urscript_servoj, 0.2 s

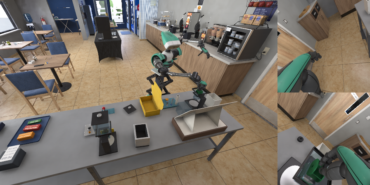R joints 94 38 -66 51 106 -73 -57, 679 -243 226, 15 5 -99, 43 90 11, 0, tips 15 41 125, 24 55 126, 6 54 125, -10 43 56, -22 42 50. L joints 64 127 -47 115 116 -57 -4, 361 500 294, 0 0 -100, -100 0 0, 96, tips 15 26 115, 21 -118 116, 4 -119 117, -12 -120 113, -29 -116 93. Torso joints 229. Base. Camera 969 -1393 963, -58 53 -61, 68 74 -1
servoj([1.6337, 0.6671, -1.1550, 0.8894, 1.8414, -1.2771, -0.9977]) # right
rq_move(255) # right
set_thumb([0.015, 0.041, 0.125]) # right
set_index([0.024, 0.055, 0.126]) # right
set_middle([0.006, 0.054, 0.125]) # right
set_ring([-0.010, 0.043, 0.056]) # right
set_little([-0.022, 0.042, 0.050]) # right
servoj([1.1138, 2.2134, -0.8124, 2.0023, 2.0321, -1.0015, -0.0673]) # left
rq_move(0) # left
set_thumb([0.015, 0.026, 0.115]) # left
set_index([0.021, -0.118, 0.116]) # left
set_middle([0.004, -0.119, 0.117]) # left
set_ring([-0.012, -0.120, 0.113]) # left
set_little([-0.029, -0.116, 0.093]) # left
set_torso([0.229])
set_base([0.000, 0.000, 0.0000])

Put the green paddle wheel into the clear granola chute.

servoj([1.5862, 0.6792, -1.1477, 0.9095, 1.8375, -1.2443, -1.0144]) # right
rq_move(254) # right
set_thumb([0.015, 0.049, 0.122]) # right
set_index([0.023, 0.051, 0.124]) # right
set_middle([0.006, 0.050, 0.123]) # right
set_ring([-0.011, 0.042, 0.056]) # right
set_thumb([0.015, 0.027, 0.115]) # left
set_ring([-0.012, -0.119, 0.113]) # left
